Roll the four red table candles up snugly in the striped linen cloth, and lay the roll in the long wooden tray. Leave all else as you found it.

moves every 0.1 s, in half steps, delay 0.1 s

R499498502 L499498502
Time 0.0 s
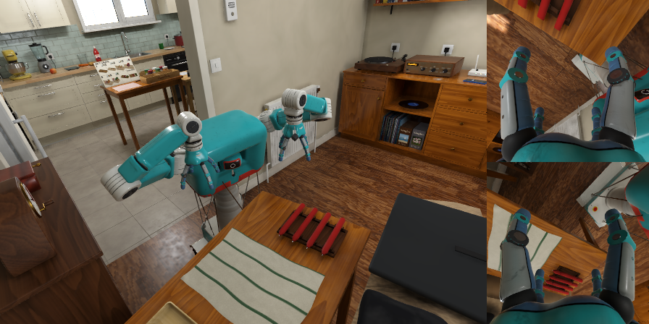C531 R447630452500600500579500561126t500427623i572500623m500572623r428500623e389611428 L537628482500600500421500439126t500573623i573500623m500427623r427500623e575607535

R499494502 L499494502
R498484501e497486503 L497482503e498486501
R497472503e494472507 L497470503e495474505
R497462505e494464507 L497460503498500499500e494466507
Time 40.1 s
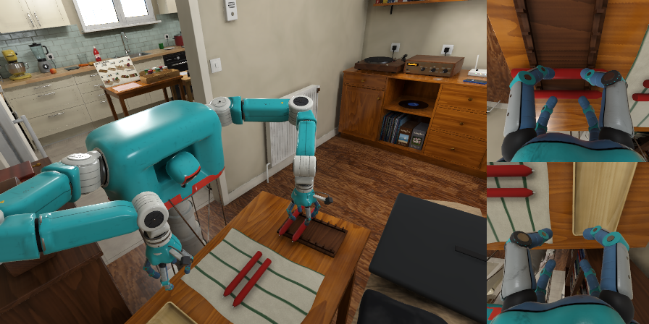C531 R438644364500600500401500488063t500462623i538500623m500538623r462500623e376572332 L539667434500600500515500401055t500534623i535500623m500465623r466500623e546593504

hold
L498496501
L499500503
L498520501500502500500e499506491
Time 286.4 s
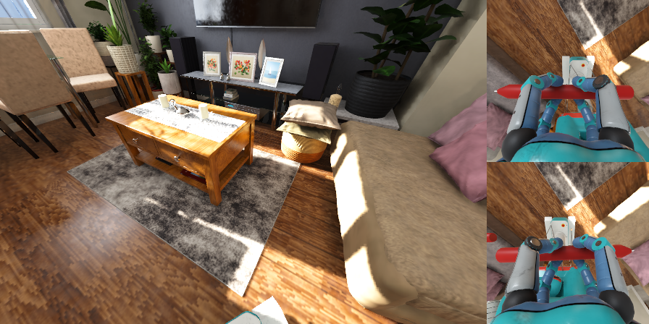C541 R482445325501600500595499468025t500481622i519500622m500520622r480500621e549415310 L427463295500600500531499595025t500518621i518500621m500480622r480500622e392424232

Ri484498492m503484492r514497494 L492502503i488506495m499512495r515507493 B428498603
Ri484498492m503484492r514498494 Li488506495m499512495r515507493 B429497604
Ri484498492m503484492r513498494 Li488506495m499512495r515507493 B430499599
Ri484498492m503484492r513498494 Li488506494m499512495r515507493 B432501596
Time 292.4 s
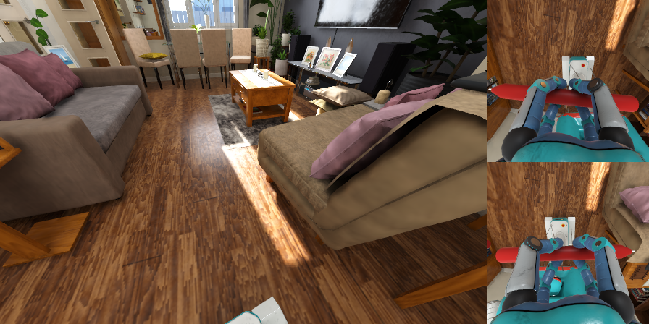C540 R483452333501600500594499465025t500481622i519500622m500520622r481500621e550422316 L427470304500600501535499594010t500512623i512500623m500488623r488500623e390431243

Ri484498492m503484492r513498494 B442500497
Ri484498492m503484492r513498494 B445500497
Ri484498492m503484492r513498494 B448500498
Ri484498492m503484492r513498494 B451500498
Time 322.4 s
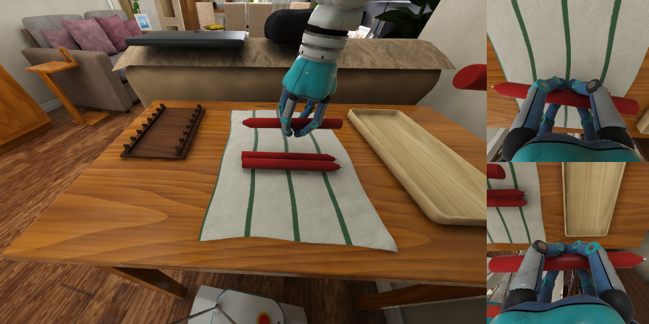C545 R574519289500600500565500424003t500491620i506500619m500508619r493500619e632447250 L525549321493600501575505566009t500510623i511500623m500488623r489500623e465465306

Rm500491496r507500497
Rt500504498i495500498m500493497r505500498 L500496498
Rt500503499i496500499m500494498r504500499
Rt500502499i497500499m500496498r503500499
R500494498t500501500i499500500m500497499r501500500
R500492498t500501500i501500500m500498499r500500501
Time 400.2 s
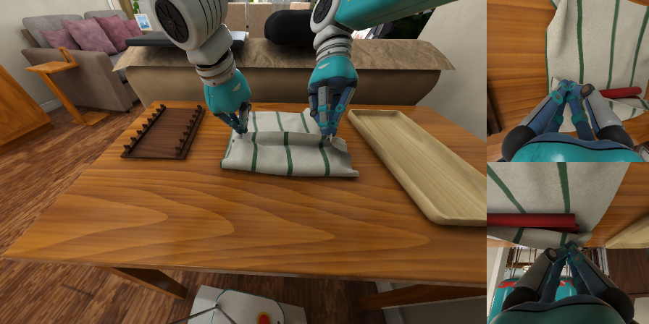C545 R541546318495574433567453443000t500498624i507500628m500506628r493500627e562484287 L498552330527593525568463564000t500505624i506500628m500494628r494500627e440445310

hold
hold
hold
hold
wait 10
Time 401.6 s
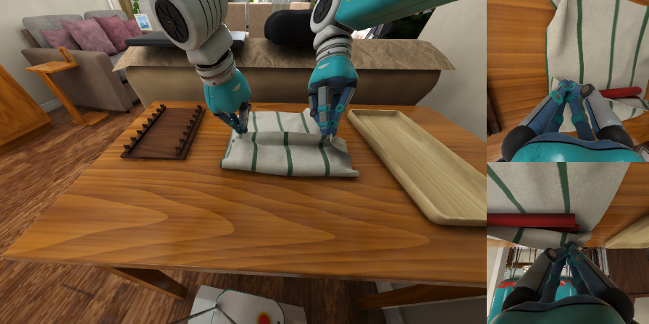C545 R541546318495574433567453443000t500498624i507500628m500506628r493500627e562484287 L498552330527593525568463564000t500505624i506500628m500494628r494500627e440445310

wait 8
R500496498
Rt500509493i478500488m500480489r519500488
R500494498t500493498i497500495m500498496r501500494
R500494498t500480499i517500498m500517498r482500498
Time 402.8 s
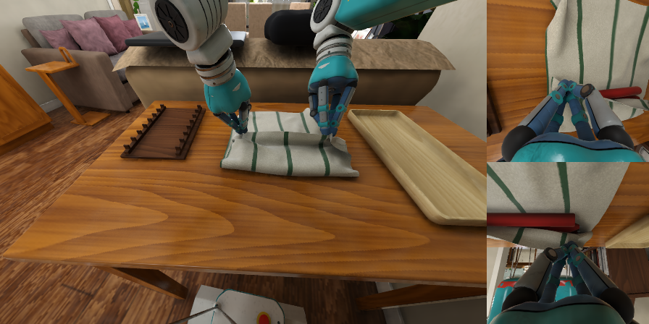C545 R541546318495574433567453443000t500497624i507500628m500506628r492500627e562484287 L498552330527593525568463564000t500505624i506500628m500494628r494500627e440445310

R500494498t500478500i521500497m500523497r481500497
R500492498502500500500t500483501i518500497m500522496r481500498
R500486496506500500500t500492500m500512497r491500498
R500478490510500500500m500504499r497500500
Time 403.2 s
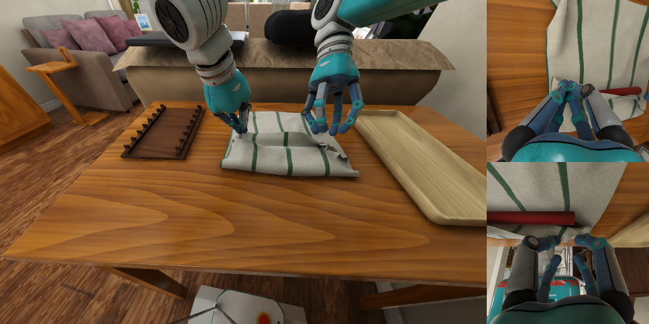C545 R541545318496575434567453442036t500475623i524500624m500525623r475500623e564483287 L498552330527593525568463564000t500505624i506500628m500494628r494500627e440445310

R498472484514500500500
R496470484518500500500t500501500i499500500m500497501r502500501
R494476486522502500500t500504499i493500498m500495499r504500499
R490486484526502502500t500503500i496500500m500497500r504500500
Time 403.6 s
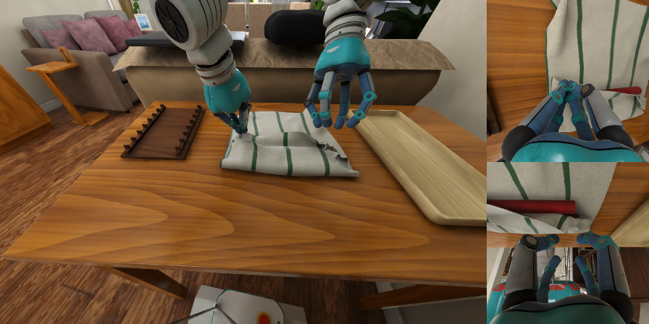C545 R541540316496582443567460437038t500474623i526500623m500526623r474500623e579474288 L498552330527593525568463564000t500505624i506500628m500494628r494500627e440445310

R484494484530504504500t500502500i497500499m500496499r504500499
R480500484532504506500t500505498i493500497m500492497r509500497
R480502486534504506500t500504500i496500500m500495500r504500500
R480504486534504506500t500501500i499500500m500499500r501500500
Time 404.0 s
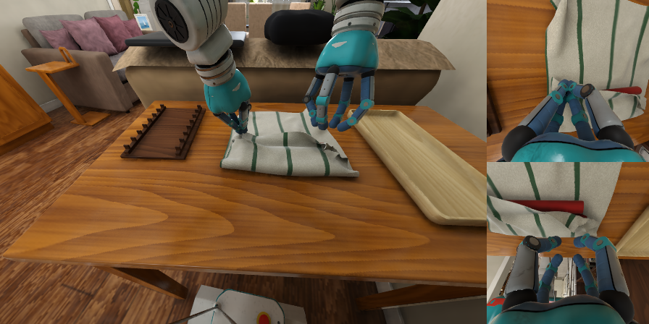C545 R538540313493592461566475429030t500478622i521500622m500521622r479500622e590466286 L498552330527593525568463564000t500505624i506500628m500494628r494500627e440445311

R480504486534504506500t500503499i496500499m500496499r504500499
R482504486534502504500t500503501i498500501m500497501r503500501
R482504486534502504500e516474492
R480506486534504506500t500505501i495500501m500495501r502500501e508474494
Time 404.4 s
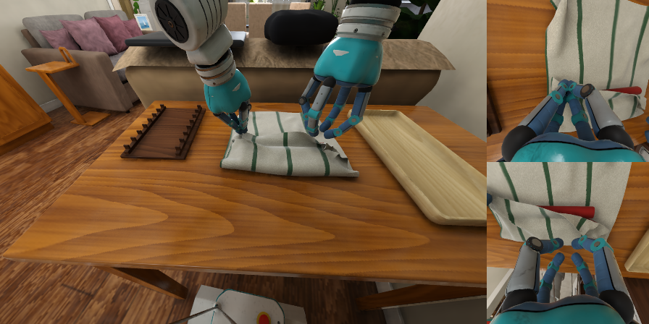C545 R533541311488598487565497424021t500482622i517500622m500517622r483500622e597461283 L498552330527593525568463564000t500505624i506500628m500494628r494500627e440445311

R480504486534504506500i496500500r504500500
R480504484534504506500t500505500i496500500m500495500r505500500
R482506484532504506500t500505500i496500500m500495500r505500500
R482506486530504506500t500505500i496500500m500495500r505500500
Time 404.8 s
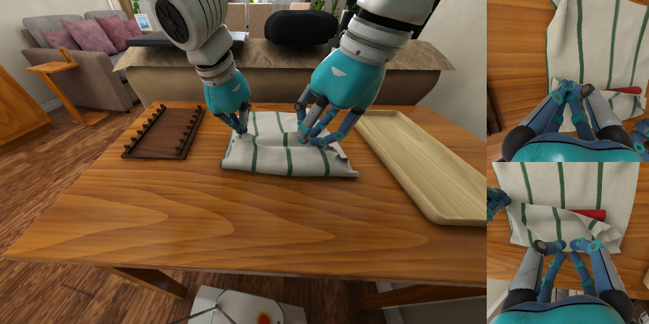C545 R529543309484597516562523425011t500488623i513500623m500512623r487500623e598456282 L498552330527593525568463564000t500505624i506500628m500494628r494500627e440445311

R488502490520502504500t500505500i495500500m500495500r505500500
R496498496t500505500i495500500m500495500r505500500
Rt500505500i495500500m500494500r505500500
Rt500505499i494500499r506500499
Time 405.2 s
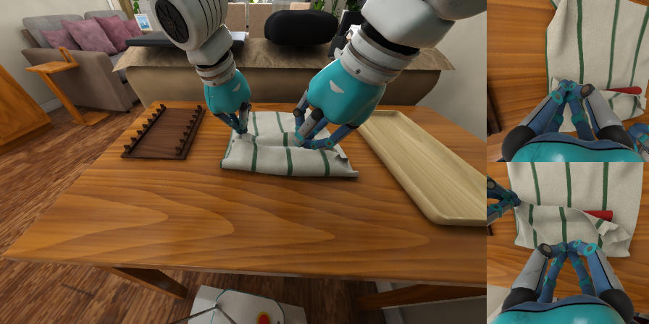C545 R526544308482594527560533427001t500493624i509500624m500508624r491500624e598458282 L498552330527593525568463564000t500505624i506500628m500494628r494500627e440445311

Rt500504498i495500498m500495497r505500497
Rt500508496i489500495m500489494r511500494
Rt500511494i485500491m500484490r516500491
Rt500512493i484500490m500483490r517500490
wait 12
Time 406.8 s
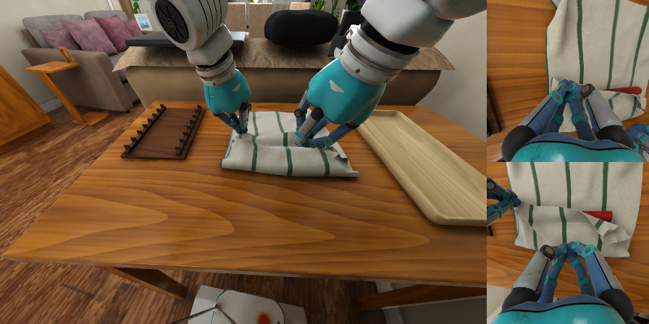C545 R527544308482595527560532427000t500495624i507500624m500506624r493500624e598458282 L498552330527593525568463564000t500505624i506500628m500494628r494500627e440445311

hold
hold
hold
hold
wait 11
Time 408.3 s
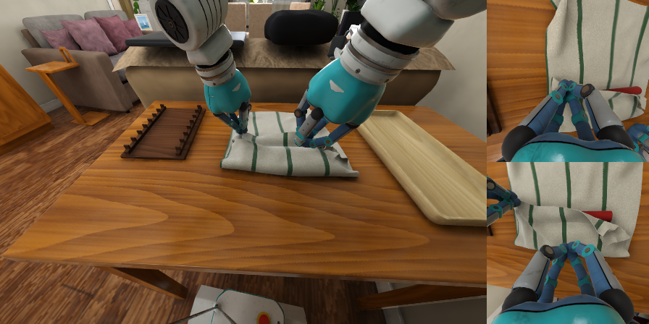C545 R527544308482595527560532427000t500495624i507500624m500506624r493500624e598458282 L498552330527593525568463564000t500505624i506500628m500494628r494500627e440445311

hold
hold
hold
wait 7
R502510506
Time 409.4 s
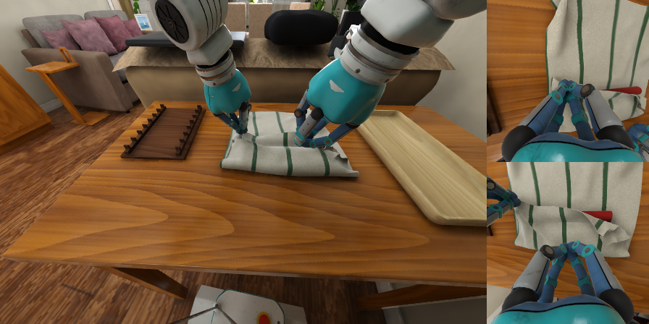C545 R527544308482595527560532427000t500495624i507500624m500506624r493500624e598458282 L498552330527593525568463564000t500505624i506500628m500494628r494500627e440445311

R504522512
R504526514
R506522514
R508516514
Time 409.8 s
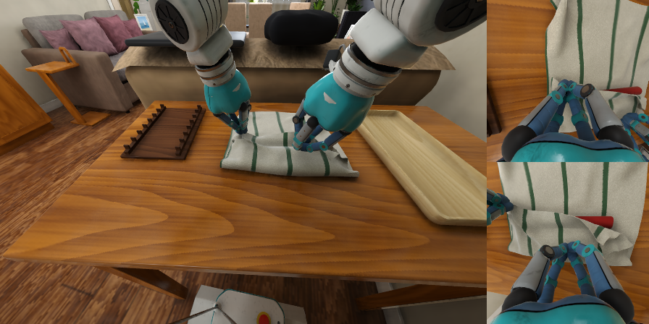C545 R527549310482595527560532427000t500495624i507500624m500506624r493500624e598461282 L498552330527593525568463564000t500505624i506500628m500494628r494500627e440445311

R512512512
R516504510e504498498
R520498510
R520496510
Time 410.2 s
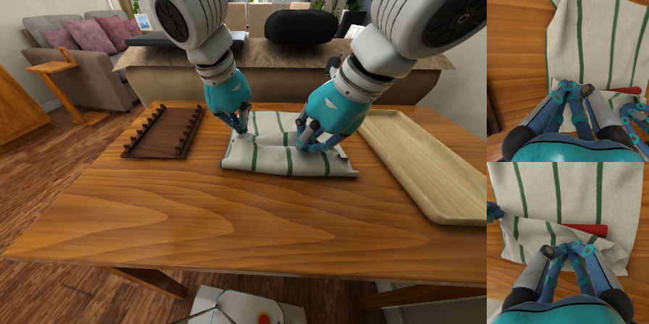C545 R530551313482595527560532427000t500495624i507500624m500506624r493500624e599462282 L498552330527593525568463564000t500505624i506500628m500494628r494500627e440445310

R520496508
R522496508
R524496508
R524496508
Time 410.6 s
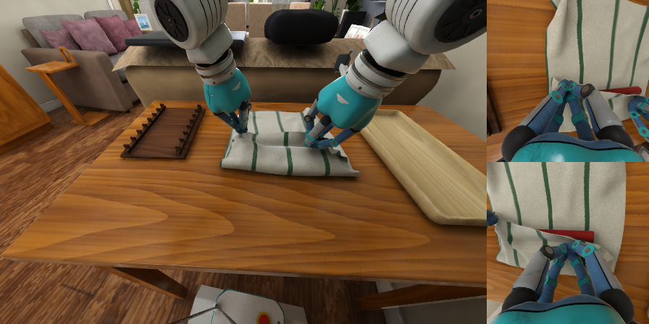C545 R535551316482595527560532427000t500495624i507500624m500506624r493500624e602461281 L498552330527593525568463564000t500505624i506500628m500494628r494500627e440445310

R524496508
R522496510
R522498512
R520498514
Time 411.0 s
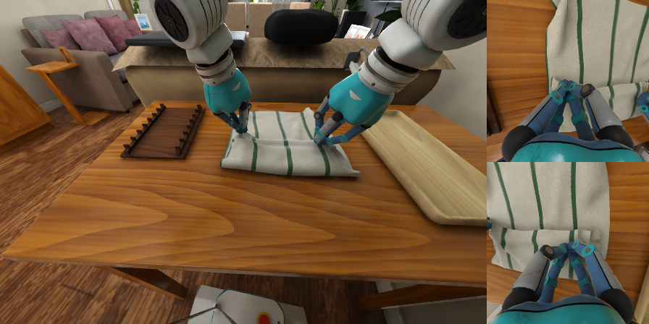C545 R540550318482595527560533427000t500495624i507500624m500506624r493500624e605460279 L498552330527593525568463564000t500505624i506500628m500494628r494500627e440445310

R516500518
R516500522e496496502
R516500522
R514498524
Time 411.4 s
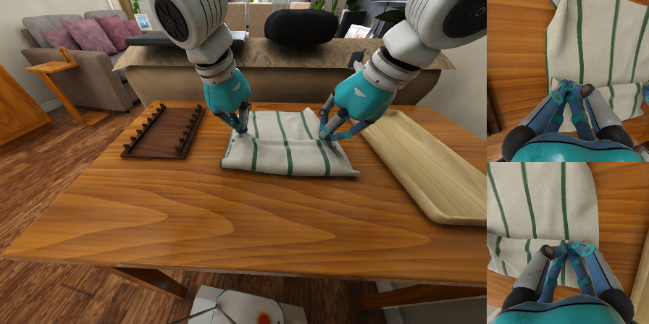C545 R544551322482595527560532427000t500495624i507500624m500506624r493500624e606460278 L498552330527593525568463564000t500505624i506500628m500494628r494500627e440445310

R516500522
R508500514
R502498504
hold
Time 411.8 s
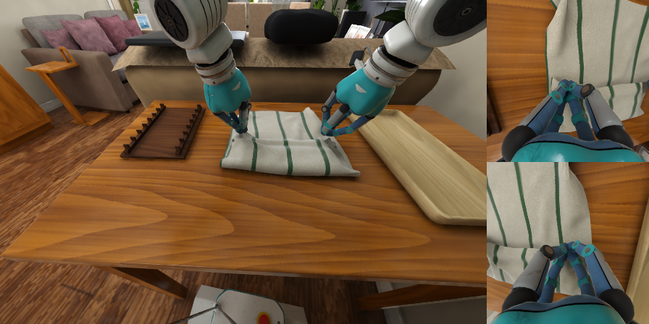C545 R547552326482595527560532427000t500495624i507500624m500506624r493500624e606460278 L498552330527593525568463564000t500505624i506500628m500494628r494500627e440445310

hold
R500496498
hold
hold
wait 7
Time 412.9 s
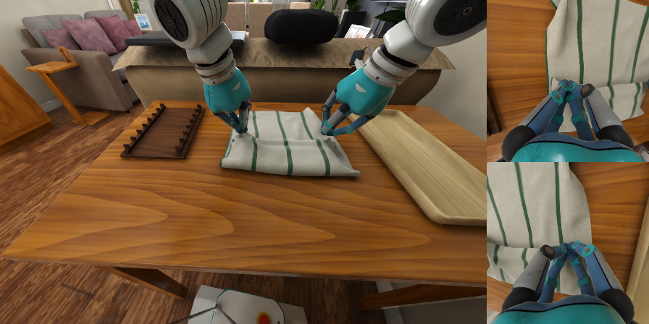C545 R547551326482595527560532427000t500495624i507500624m500506624r493500624e606460278 L498552330527593525568463564000t500505624i506500628m500494628r494500627e440445310

hold
hold
hold
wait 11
R500496500 L500494500
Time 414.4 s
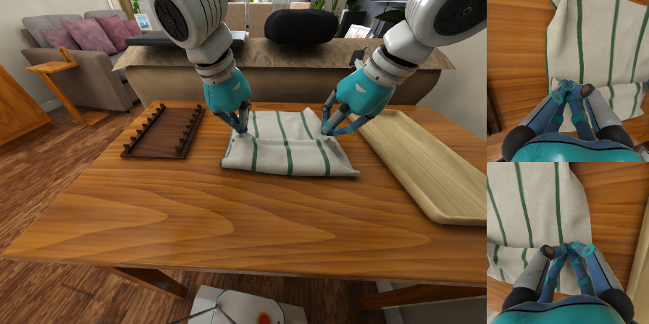C545 R547551326482595527560532427000t500495624i507500624m500506624r493500624e606460278 L498552330527593525568463564000t500505624i506500628m500494628r494500627e440445310

R500484512 L500484512e494496500
R500472524t500511494i485500491r516500491 L502474526e486494500
R500472534500500498500t500507495i489500493m500489493r512500493 L502474534500500502500t500489493i480500489m500520489r520500489e484502502
R502480542500500496500t500501498i496500497m500497497r504500497 L504478540500500506500t500495497i491500494m500509494r509500494e492506502
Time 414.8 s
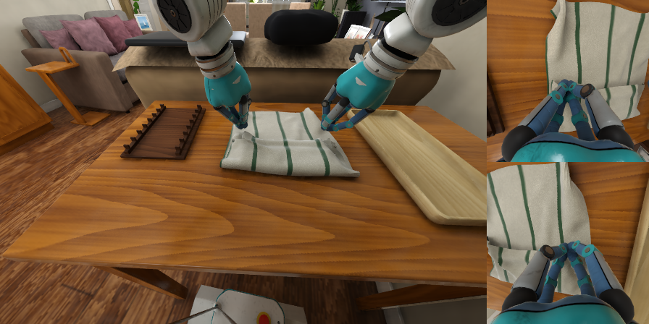C545 R547550329482594527560533427000t500495624i507500624m500506624r493500624e606459278 L499550332527593525568463564000t500505624i506500628m500494628r494500627e438444310

R500486552502500492500t500490499i509500499m500510499r491500499 L506486550500500510500t500508499i507500496m500493496r492500496e506512502
R498490560502500488500t500497500i502500500m500503500r498500500 L510492558500500514500t500503499i501500496m500499496r499500496e518524504
R496492566502500488500t500490500i509500500m500510500r491500500 L510494562500500516500t500508499i507500496m500492496r493500496
R494496566502500488500t500496500i504500500m500505500r496500500 L506498564500502516500t500501500i501500499m500498499r499500499
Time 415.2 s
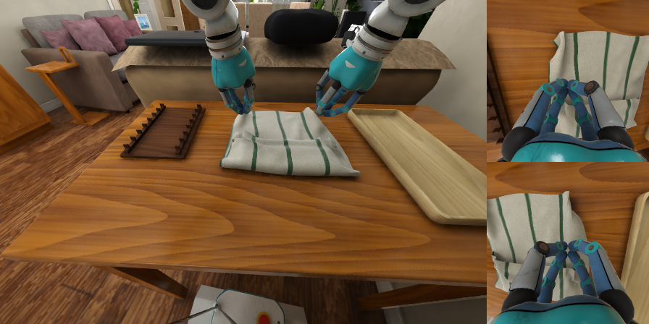C545 R547546341487595528562529427008t500489623i511500623m500510623r489500623e599459282 L500546344520595525570469564004t500509623i509500625m500491625r491500625e439447311

R494500564502500486500t500488500i512500500m500512500r488500500 L508500566502502516500t500508500i509500499m500491499r491500499
R494500568502500486500t500497500i504500500m500504500r496500500 L510498566502500516500t500503500i504500500m500496500r496500500
R494500568502500488500t500491500i510500500m500510500r490500500 L512496566502500516500t500511500i512500500m500489500r488500500
R496500560502500488500t500485500i515500500m500516500r485500500 L510494562500500514500t500517500i518500500m500483500r482500500
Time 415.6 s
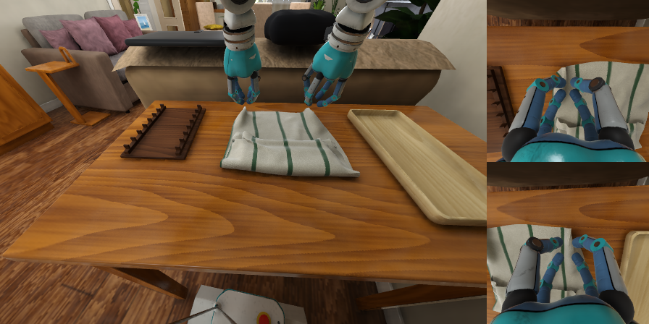C545 R546546356497596528565524428026t500480623i519500623m500519623r481500623e586465287 L502547359508597524574478564017t500515623i514500623m500485623r486500623e446457312

R498498536t500482500i518500500m500519500r482500500 L506494536500500508500t500521500i522500500m500478500r478500500
Rm500514500 L502494510
L500494500
Lt500503500
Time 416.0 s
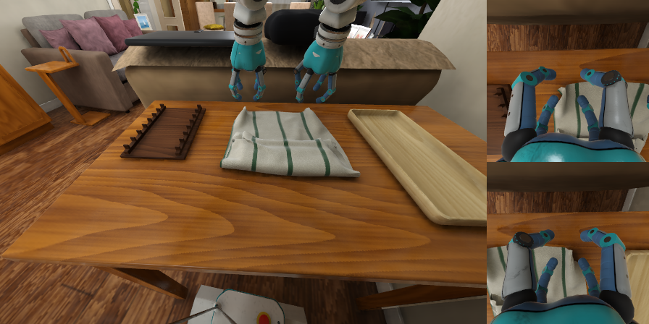C545 R546547364501596529566520428059t500463623i535500623m500536623r465500623e576470288 L503546367502597524575483564056t500536623i534500623m500466623r466500623e453464310

R502500500t500505500i496500500m500495500r504500500 L498500498t500495500i496500500m500504500r504500500
R502514496502502500500m500495500 L494516494t500495499i493500499m500507499r507500499
R500530490t500505500i495500500m500495500r505500500 L492532488t500497500i497500500m500503500r503500500
R500534492t500505500i495500500m500495500r505500500 L494538486t500498500i498500500m500502500r502500500
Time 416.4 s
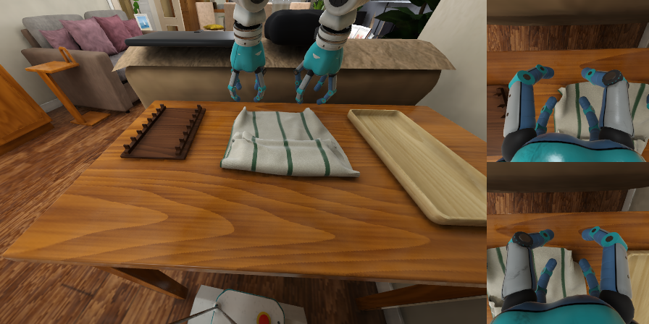C545 R546548364502596529566521428056t500465623i535500623m500535623r465500623e576471288 L502548367502597524575483563055t500534623i534500623m500466623r466500623e452465310

R500530494502500498500t500505499i494500499m500493499r507500499 L494534490t500494499i492500498m500507498r508500498
R500522496t500502500i497500500m500497500r502500500 L496526494t500497500i497500500m500503500r503500500
R500518496500500500500t500505499i493500498m500493498r507500498 L498518496t500496499i495500499m500505499r505500499
R500510494t500502500i498500500m500498500r502500500 L500510494t500492498i488500497m500512497r512500497
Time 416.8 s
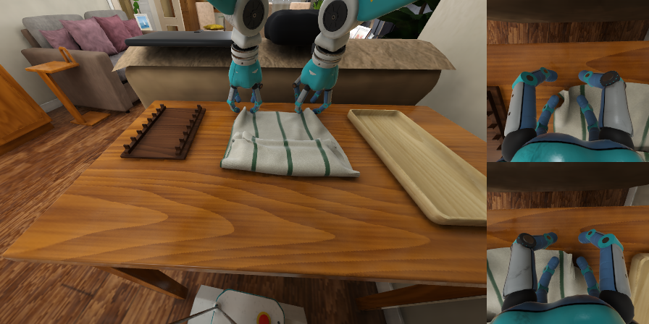C545 R546555363503595530566521428045t500470623i530500623m500529623r471500623e575475288 L501556365502597524575482564046t500530623i529500622m500471622r471500622e452469310

R500502490t500503499i495500499m500495499r506500499 L500502492t500494501i494500501m500505501r505500501
R500498490t500508497i489500496m500488496r512500496 L500498492t500500501i501500501m500498501r499500501
R498500490t500510497i486500495m500486495r514500495 L500498492t500497499i496500499m500504499r504500499
R498500492t500513495i483500492m500482492r517500492 L500500490t500489496i485500494m500514495r514500495
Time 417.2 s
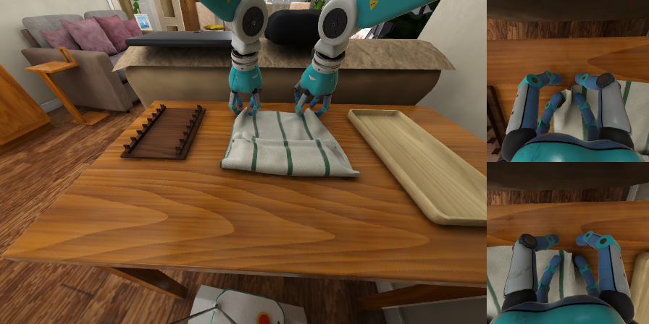C545 R546557362502595530566521428038t500473622i525500622m500525622r476500622e576476288 L501558364502597524575482563033t500524622i522500622m500477622r478500622e452469310

R500498492t500497503i505500504m500505504r496500504 L500500490i484500494m500515495r515500495
R500498490t500497504i506500506m500506506r495500506 L500498490t500489496i484500493m500516493r516500493
R500498492t500497504i506500506m500506506r495500506 L500498490t500490496i487500494m500513494r513500494
Rt500503501i499500502m500499502r501500502 Lt500504504i507500506m500494506r494500506
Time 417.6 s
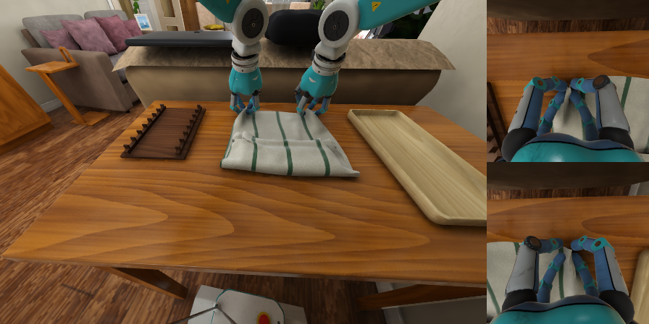C545 R546558360502595530566521427020t500481621i516500620m500515620r486500620e578475288 L501558362502597524575482563013t500515619i510500617m500489618r489500618e452468310

R500502496t500505500i496500500m500497501r503500501 Lt500505505i508500507m500489506r489500506
Rt500505500i495500500m500496500r504500500 Lt500509504i506500506
Rt500505500i495500500m500496500r504500500 Li500500503m500493502
Rt500505500i495500500m500496500r504500500 Li497500501
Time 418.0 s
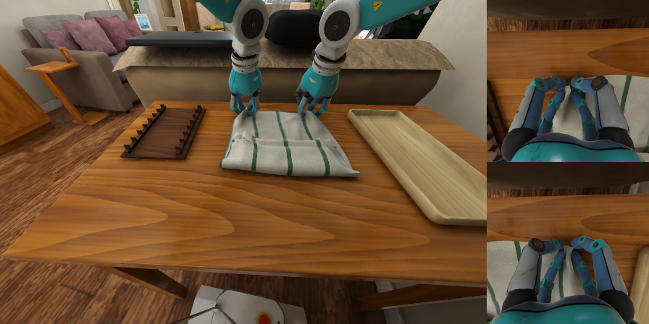C545 R546558360502595530566521428018t500483623i517500623m500515623r486500623e578474288 L501558361502597525575482563017t500516622i513500621m500485621r486500622e452468311

Rt500505500i495500500m500496501r504500501 Li495500500
Rt500505500i495500500m500496501r504500501 Li494500499
Rt500505500i495500500m500495500r505500500 Li494500500
Rt500505500i494500500m500494500r506500500 Li495500500
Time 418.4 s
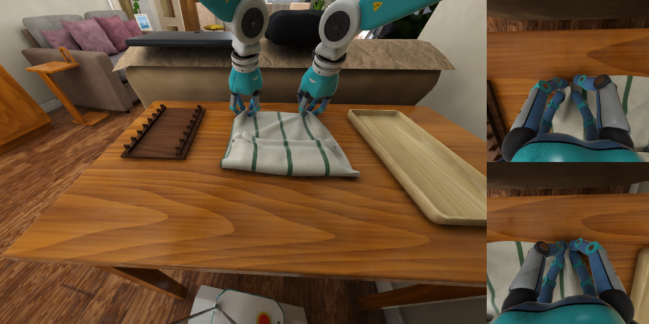C545 R546558360502595530566521428007t500490623i511500624m500510624r491500624e578475288 L501558361502597525575482563025t500521623i509500623m500482622r483500622e452468311

Rt500506500i493500499m500493499r508500501 Li495500500
Rt500507499i491500500m500497498r503500499 Li493500502
R500498496i490500500m500497498 L500494496502500502500i494500501
R500486492502500500500t500506497i488500498m500491496r507500497 L500480492504500500500t500496499i491500496m500503499r503500499
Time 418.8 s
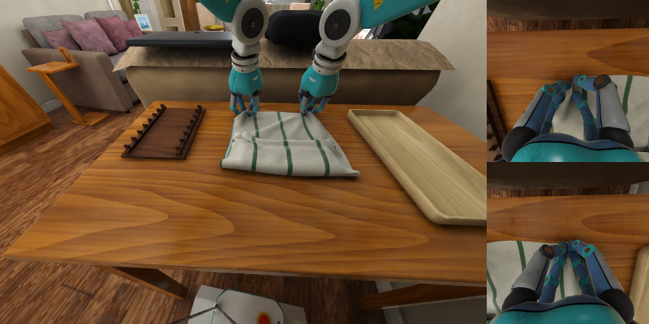C545 R546557360502595530566521428004t500492625i509500626m500510626r493500626e578474288 L502558362502597525575482564025t500521623i504500625m500482622r482500622e452468311

R500468488t500511493i483500488m500483491r518500493 L500466490506500500500t500490496i485500487m500512495r512500495
R500458488504500500500t500513492i481500486m500481490r521500492 L500458488508500500500t500487494i484500484m500517492r518500491
R498458488t500510495i486500490m500486493r516500494 L500460486508500500500t500498501i504500502m500500502r497500501
R498460488502500500500t500508496i486500491 L498462488508500498500t500502503i504500503m500497504r496500502
